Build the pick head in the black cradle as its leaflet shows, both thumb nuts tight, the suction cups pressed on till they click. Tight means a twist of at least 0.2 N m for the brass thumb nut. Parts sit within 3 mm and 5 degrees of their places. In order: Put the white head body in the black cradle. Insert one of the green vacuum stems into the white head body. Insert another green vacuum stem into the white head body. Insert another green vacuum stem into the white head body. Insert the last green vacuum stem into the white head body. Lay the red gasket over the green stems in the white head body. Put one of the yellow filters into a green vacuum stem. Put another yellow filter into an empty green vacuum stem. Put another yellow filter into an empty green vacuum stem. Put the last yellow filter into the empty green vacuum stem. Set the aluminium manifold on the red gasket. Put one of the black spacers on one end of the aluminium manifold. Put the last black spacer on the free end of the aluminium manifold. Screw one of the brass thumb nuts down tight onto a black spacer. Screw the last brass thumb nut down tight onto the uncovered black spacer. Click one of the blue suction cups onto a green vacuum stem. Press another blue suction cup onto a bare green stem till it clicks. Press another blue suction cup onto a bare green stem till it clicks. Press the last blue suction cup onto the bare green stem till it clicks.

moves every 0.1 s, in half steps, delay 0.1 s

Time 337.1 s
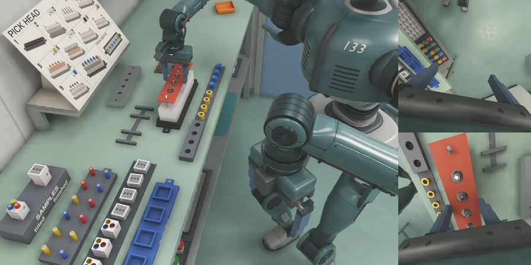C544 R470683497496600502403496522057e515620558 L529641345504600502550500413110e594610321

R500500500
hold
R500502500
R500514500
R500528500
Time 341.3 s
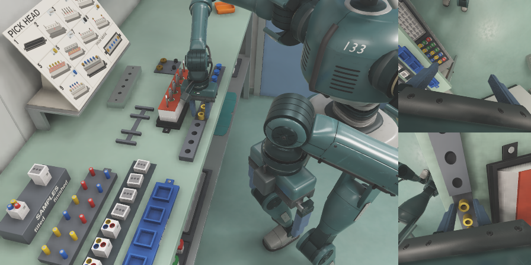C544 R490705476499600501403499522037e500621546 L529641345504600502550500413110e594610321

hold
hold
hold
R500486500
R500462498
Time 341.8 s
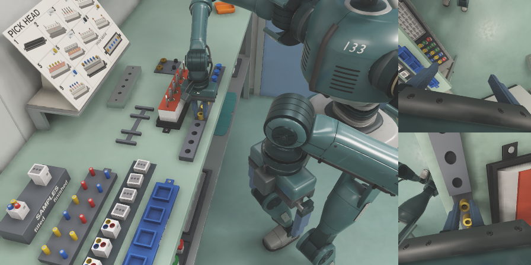C544 R490705476499600501403499522021e501621546 L529641345504600502550500413110e594610321

R500438502
R497416510
R485416531
R470432555
R460448576
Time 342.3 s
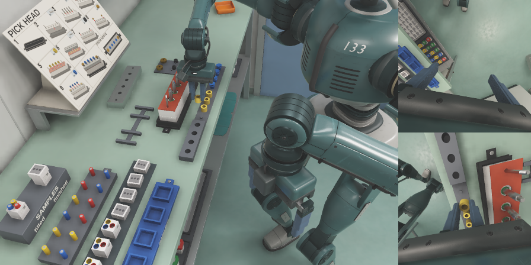C544 R488687481498600501403498522021e506619552 L529641345504600502550500413110e594610321

R460458584
R461462587
R461462589e554522527
R466468581e540524518
R471480566
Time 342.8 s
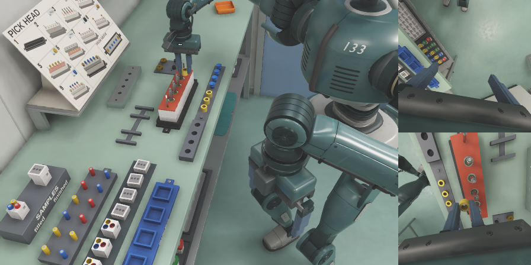C544 R478677501499600501403499522021e522622563 L529641345504600502550500413110e594610321

R480496544
R488510525
R493512511
hold
hold
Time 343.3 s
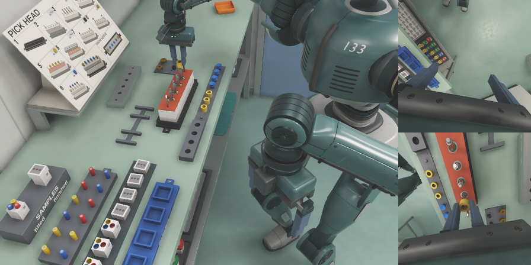C544 R473676512499600501403499522021e526625565 L529641345504600502550500413110e594610321

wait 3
R502504502
R504508504
R504512502
R502512500
R500512500
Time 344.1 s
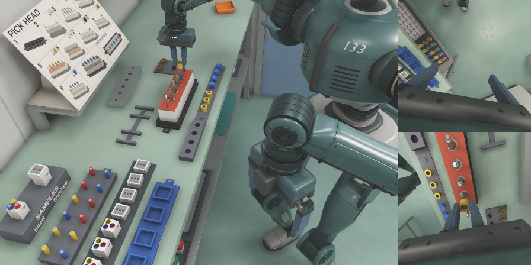C544 R474677512499600501403499522021e527625565 L529641345504600502550500413110e594610321

R500510500
R500510500
R502512500
R502516500
R500500502
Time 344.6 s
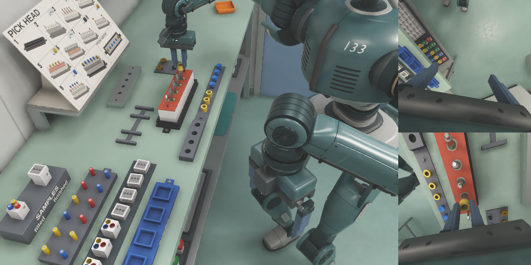C544 R474679512498600501403498522021e528625565 L529641345504600502550500413110e594610321

hold
hold
hold
hold
hold
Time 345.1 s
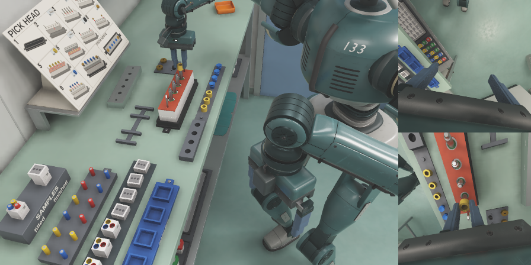C544 R474679512499600501403499522021e527625565 L529641345504600502550500413110e594610321

hold
R500498500
hold
R500502500
R500506500
R500510502
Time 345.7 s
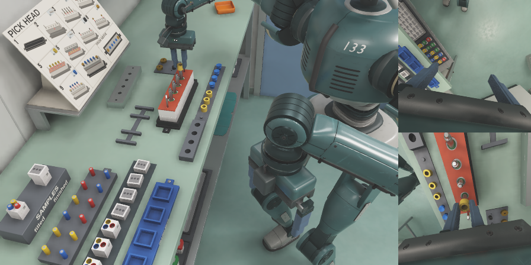C544 R474679512499600501403499522021e527625565 L529641345504600502550500413110e594610321

R500512502
R500512500
R500510498
R498510498
R498510500
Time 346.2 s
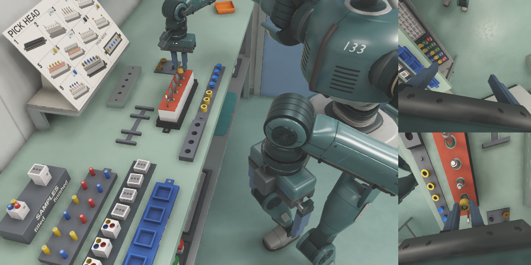C544 R474682512499600501403499522021e528625565 L529641345504600502550500413110e594610321

R500512500
R502512500
R500512500
R498512500
R498512500
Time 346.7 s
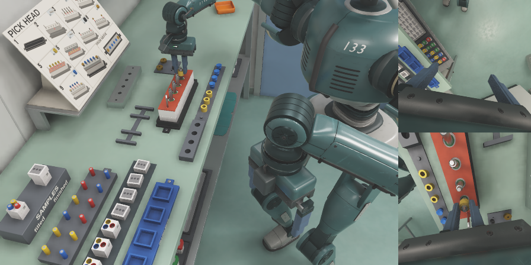C544 R474685512499600501403499522021e527625565 L529641345504600502550500413110e594610321

R498510500
R500510498
R500510498
R500510498
R500512500
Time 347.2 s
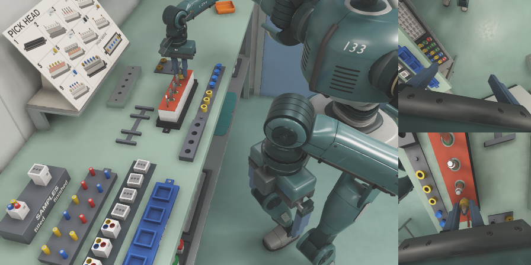C544 R473688512499600501403499522021e527624565 L529641345504600502550500413110e594610321

R500512500
R500508500
hold
hold
hold
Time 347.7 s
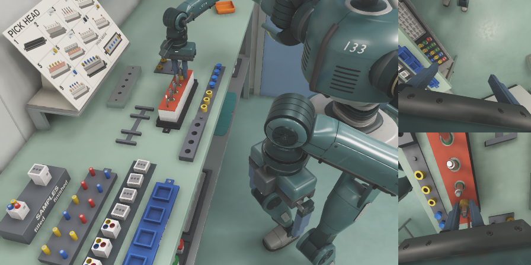C544 R474689512499600501403498522021e527624565 L529641345504600502550500413110e594610321

R500502502
R502500502
hold
hold
R502504500
R502506500
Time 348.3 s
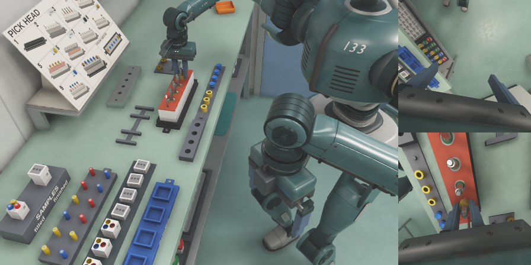C544 R474689512499600501403499522021e527624565 L529641345504600502550500413110e594610321

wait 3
R500502500
R500500500
R498500500
R498502500
R498504500
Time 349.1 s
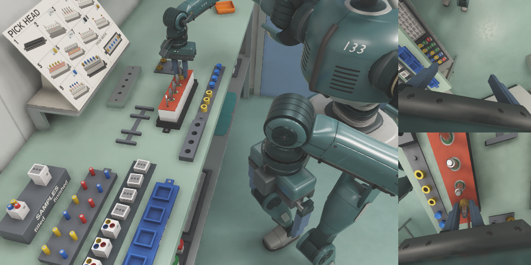C544 R474689512499600501403499522021e527624565 L529641345504600502550500413110e594610321

R498506500
hold
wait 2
R498502500
R500500500
R500498502
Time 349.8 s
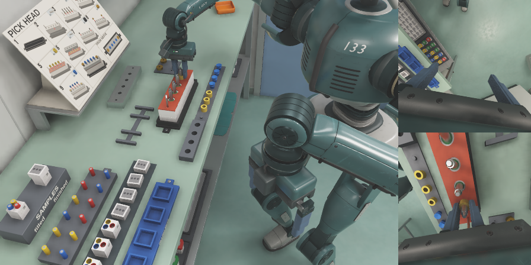C544 R473689512499600501403499522021e526624565 L529641345504600502550500413110e594610321

R502500502
R500504500
R500506500
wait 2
R500500500
hold
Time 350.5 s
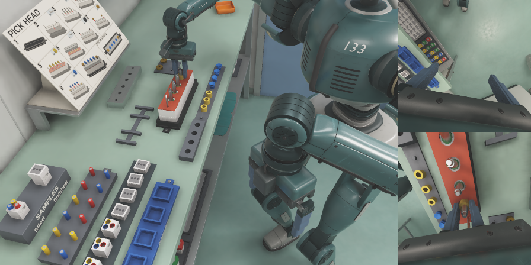C544 R474689512499600501403499522021e527624565 L529641345504600502550500413110e594610321

hold
hold
R500500500500500500515
R500500500500500500513
hold
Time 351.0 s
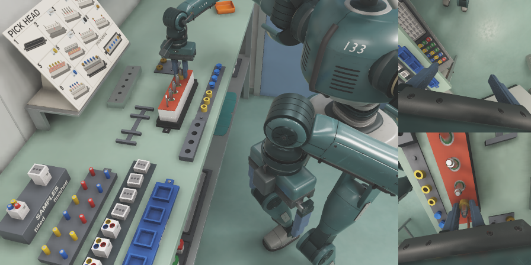C544 R474689512499600501403499522027e527624565 L529641345504600502550500413110e594610321

hold
R500496500
R500476500
R502452496
R510434485
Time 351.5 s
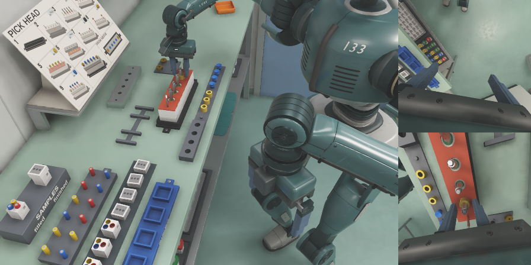C544 R474686512499600501403499522034e527624565 L529641345504600502550500413110e594610321

R519434472502500500503
R537474449
R551516431
R558540421
R556546421
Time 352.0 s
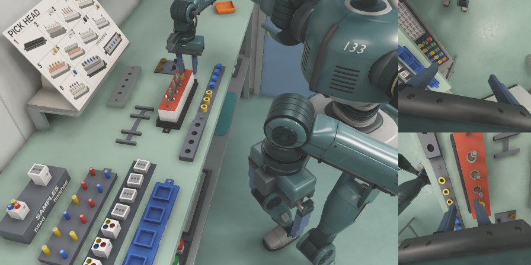C544 R482679500498600502403498522037e524623564 L529641345504600502550500413110e594610321

R549550430
R540552446
R525554466
R514554485
R504548496
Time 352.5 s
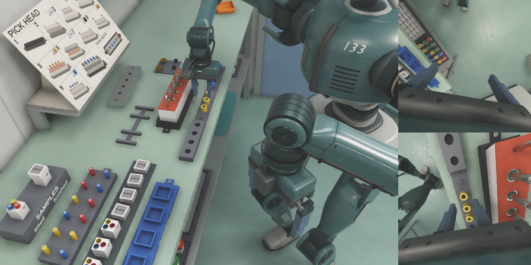C544 R493693486499600502403498522037e513621557 L529641345504600502550500413110e594610321

R502538498
R500522500
hold
hold
hold
hold
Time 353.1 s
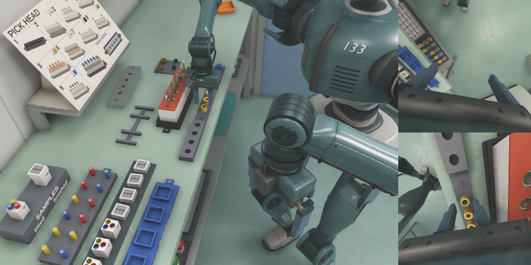C544 R493700486499600502403498522037e511621556 L529641345504600502550500413110e594610321

R500514502
R498528504
R498532504500500498500
R500526502
R500516500
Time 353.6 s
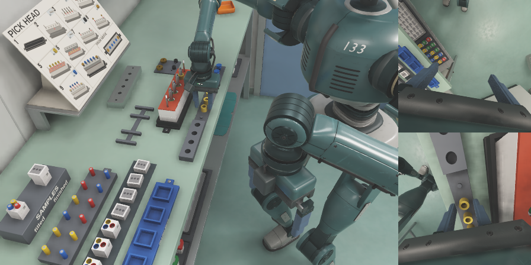C544 R493705486500600502403499522037e510622555 L529641345504600502550500413110e594610321

hold
hold
R502500500498500500474
hold
R500500500500500500500
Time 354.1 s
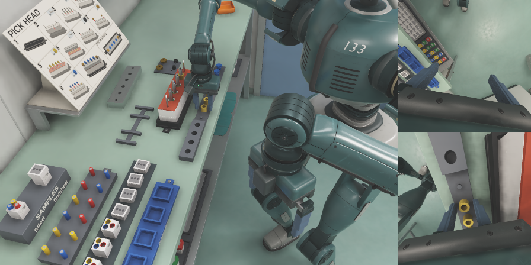C544 R493706486500600501403499522037e510622555 L529641345504600502550500413110e594610321

hold
hold
hold
R500494500
R500474500
R498450502
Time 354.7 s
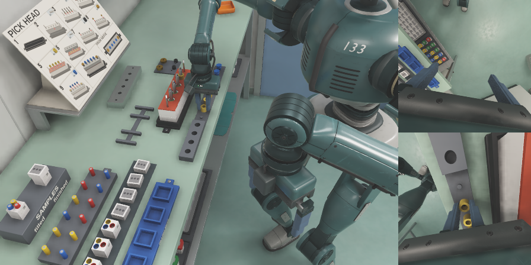C544 R493706486500600501403499522021e510622555 L529641345504600502550500413110e594610321

R489426507
R479416514
R459422528
R440434540
R433440550
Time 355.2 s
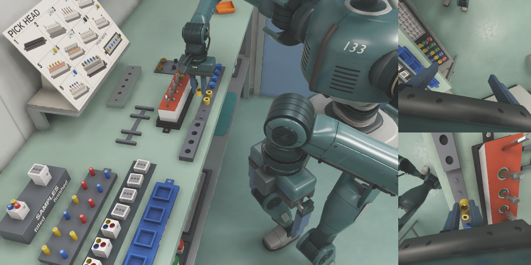C544 R488688489499600501403499522021e515621559 L529641345504600502550500413110e594610321

R437446548
R446458543
R456472534
R470490523
R485506511
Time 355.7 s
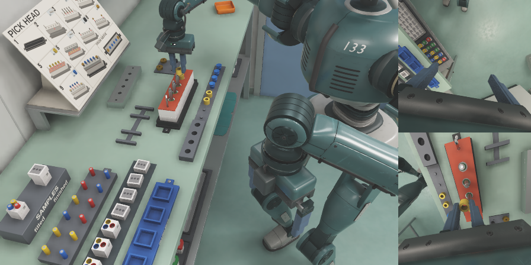C544 R473675501500600501403500522021e518620561 L529641345504600502550500413110e594610321

R494510503
hold
R500502500
hold
hold
R502504500
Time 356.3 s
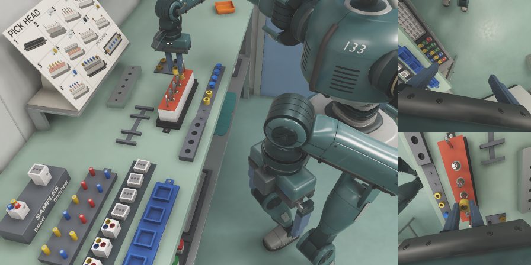C544 R471676502500600501403499522021e518620560 L529641345504600502550500413110e594610321

R504508502
R504510502
R502510500
R500510498
R500510498
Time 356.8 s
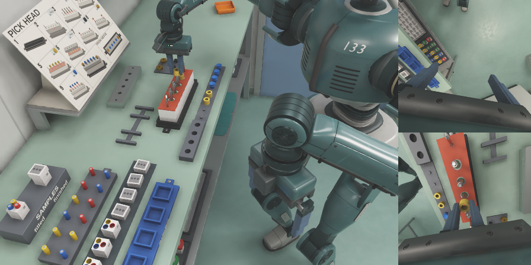C544 R471678502500600501403499522021e518620561 L529641345504600502550500413110e594610321

R500510498
R500512498
R500512500
R498512502
R498512502
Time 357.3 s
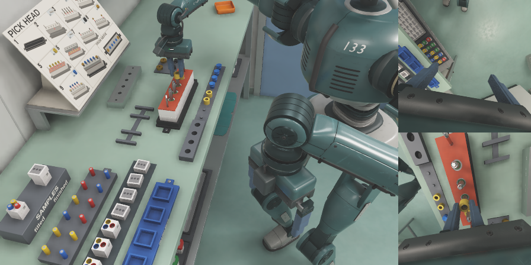C544 R471681502500600501403499522021e518620561 L529641345504600502550500413110e594610321

R500512500
R502510500
R500510500
R500512500
R502512500
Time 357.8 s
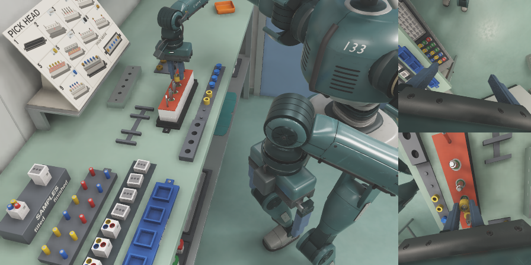C544 R471684502500600501403499522021e518621561 L529641345504600502550500413110e594610321

R502512500
R500510500
R498510498
R500510498
R500512500
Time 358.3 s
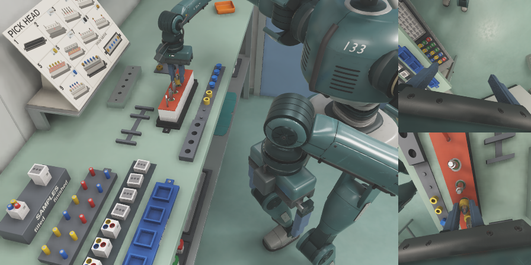C544 R471687502500600501403499522021e518621560 L529641345504600502550500413110e594610321

R500512502
R500512502
R500510500
R500506500
hold
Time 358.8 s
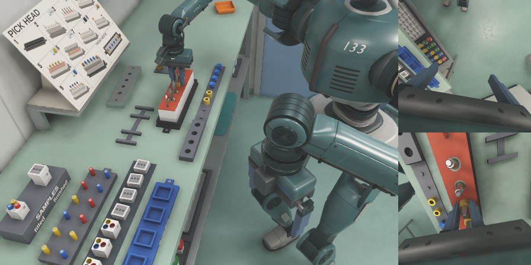C544 R471690502500600501403499522021e518621560 L529641345504600502550500413110e594610321

hold
R500502500500500500514
R500502500500500500513
hold
hold
R500484500
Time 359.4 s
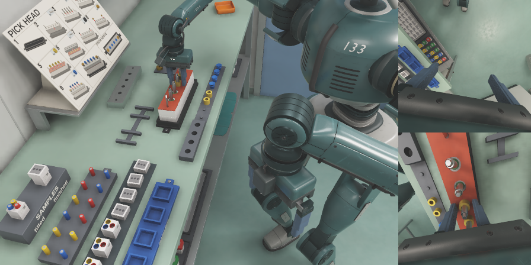C544 R471690502500600501403499522034e518621560 L529641345504600502550500413110e594610321

R500458498
R504432496
R513416495
R531446489500500500503
R560508484
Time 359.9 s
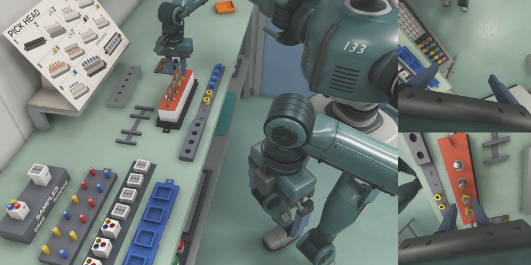C544 R472677502499600501403499522034e519620561 L529641345504600502550500413110e594610321

R578556480
R584572480
R574572481
R558568484
R535562489
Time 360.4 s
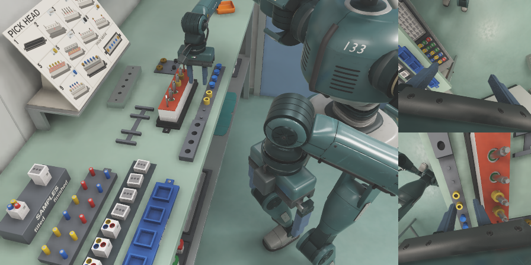C544 R491688497499600502403499522037e524621564 L529641345504600502550500413110e594610321

R516550498
R504536500
hold
R500504500
hold
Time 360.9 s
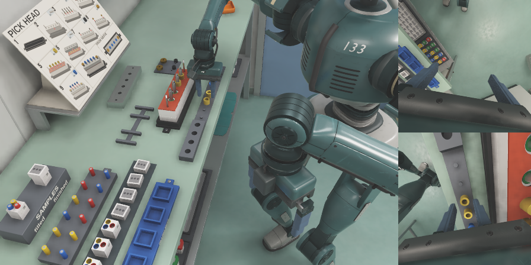C544 R495699496499600501403499522037e522621563 L529641345504600502550500413110e594610321

hold
R502516500
R502530500
R500532500
R498524500
R500514500
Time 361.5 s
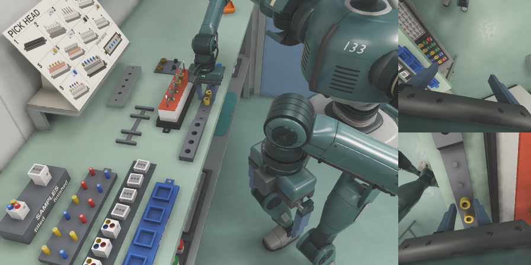C544 R496704496499600501403499522037e521621562 L529641345504600502550500413110e594610321

hold
hold
R500500500500500500474
hold
hold
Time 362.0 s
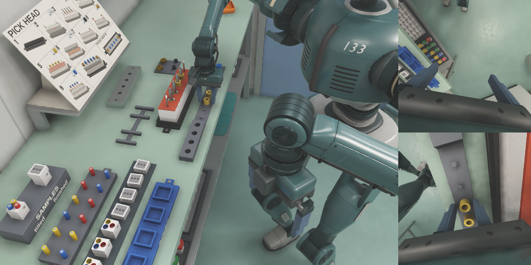C544 R496706496499600501403499522035e520621562 L529641345504600502550500413110e594610321

hold
hold
hold
R500494500
R500474500
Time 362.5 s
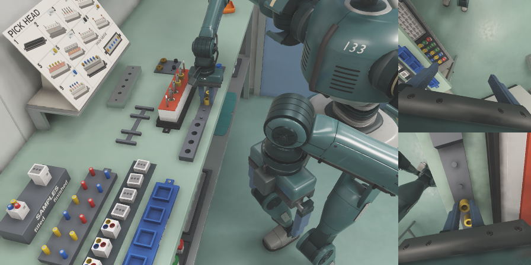C544 R496706496500600501403499522021e520621562 L529641345504600502550500413110e594610321

R496448498e517502508
R486428497e516502506
R472418497e504502500
R450424493
R433438489
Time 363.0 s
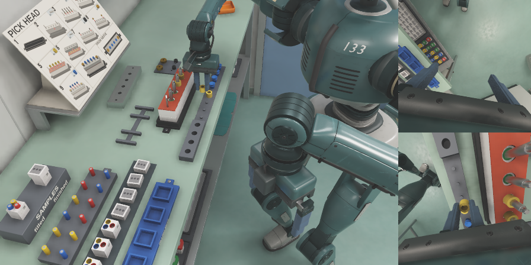C544 R491690495499600501403499522021e523621563 L529641345504600502550500413110e594610321

R421442488
R421446490
R432454495
R446468499
R464490498
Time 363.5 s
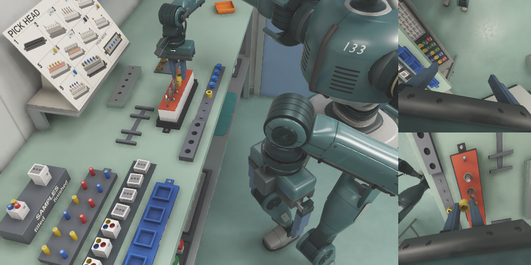C544 R473676493500600501403500522021e513620557 L529641345504600502550500413110e594610321

R480506498
hold
hold
hold
R500504500
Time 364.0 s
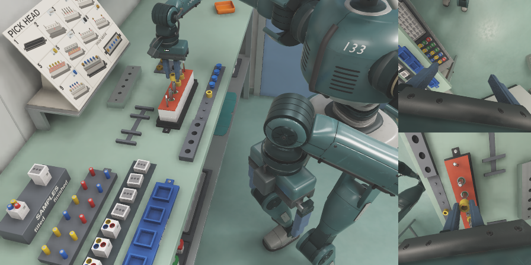C544 R469676493500600501403499522021e510620555 L529641345504600502550500413110e594610321

R500508500
R500510500
R500510500
R500512500
R500512500
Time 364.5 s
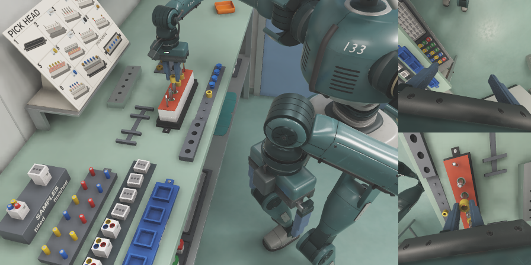C544 R469678493499600501403499522021e510620555 L529641345504600502550500413110e594610321

R500512500
R500510498
R500508498
R500508498
R500510498
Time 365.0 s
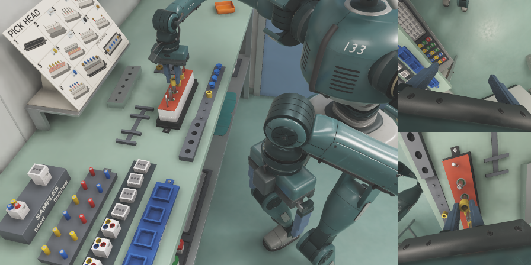C544 R469681492499600501403499522021e510620555 L529641345504600502550500413110e594610321

R500512498
R500512500
R500512500
R498512500
R498512502
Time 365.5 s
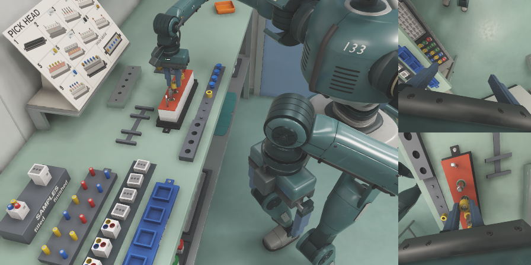C544 R469684492499600501403499522021e510620555 L529641345504600502550500413110e594610321

R500512502
R500512500
R500512498
R500510500
R500510500
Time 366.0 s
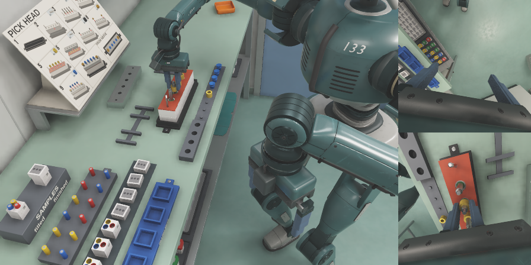C544 R469687492500600501403499522021e509621555 L529641345504600502550500413110e594610321

R500510500
R502510500
R502508500
R500506500
hold
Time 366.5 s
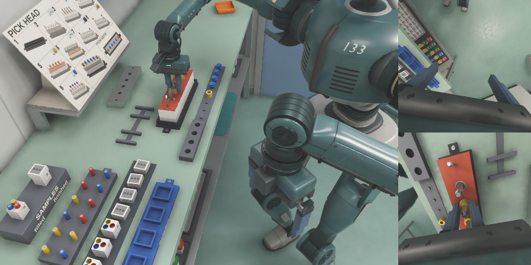C544 R469689492499600501403499522021e509621555 L529641345504600502550500413110e594610321

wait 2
R500502500
R500500500
R498498500
R498500502
R498502502
R500506502
hold
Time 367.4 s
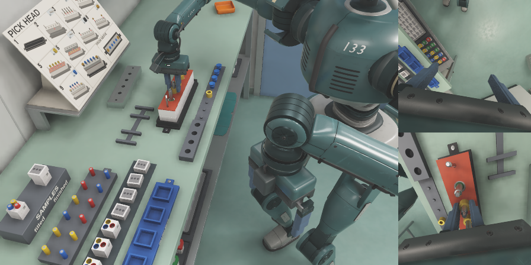C544 R468689492499600501402499522021e509621555 L529641345504600502550500413110e594610321

hold
hold
R500502502
R500498502
R500502502
R500506500
